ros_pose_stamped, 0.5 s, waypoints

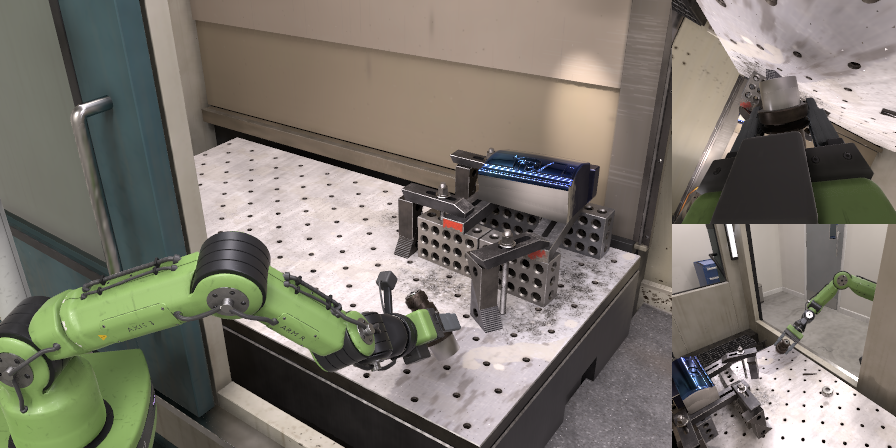R 618 145 82, 60 64 -48, -77 29 -57, 61. Camera 409 -822 838, 5 87 -48, 99 -9 -6
pose: {position: {x: 0.6179, y: 0.1447, z: 0.0818}, orientation: {x: -0.595, y: 0.622, z: 0.029, w: 0.509}}
gripper: {position: 0.0607}

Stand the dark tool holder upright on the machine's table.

pose: {position: {x: 0.6220, y: 0.1456, z: 0.0833}, orientation: {x: -0.449, y: 0.715, z: 0.121, w: 0.522}}
gripper: {position: 0.0507}
